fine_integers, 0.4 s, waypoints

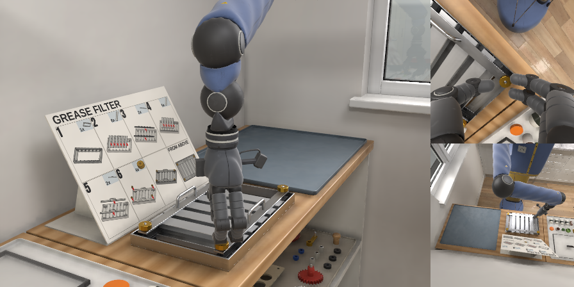R 519 261 63, 0 0 -100, -71 71 0, 26, tips 0 -25 159, 15 23 161, -15 23 161. Base. Camera 56 973 488, 54 -80 -28, -83 -56 -1
51939,26146,6263,-12037,29009,-75,2620,0,-2538,15877,1517,2343,16080,-1517,2321,16078,0,0,0

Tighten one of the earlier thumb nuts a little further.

52357,19791,7769,-19252,24873,-146,2591,0,-2564,15881,1517,2324,15987,-1517,2341,15986,-5,3,-1
